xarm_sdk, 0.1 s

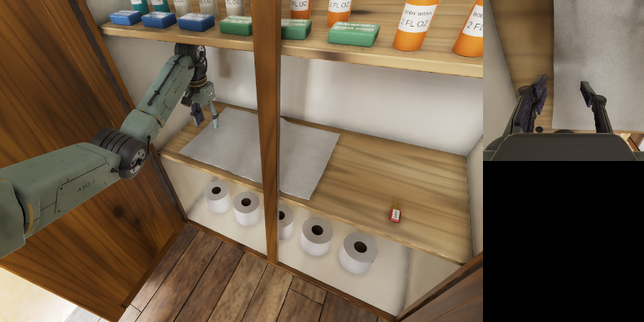R 796 -340 39, 0 0 -100, -71 -71 0, 61. Camera 49 -303 563, 69 -13 -71, -28 -95 -10
arm.set_servo_cartesian([796.2, -340.2, 39.5, 179.9, -0.2, -45.1])
arm.set_gripper_position(431)

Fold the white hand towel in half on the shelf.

arm.set_servo_cartesian([795.3, -340.9, 24.3, 178.8, -0.2, -46.8])
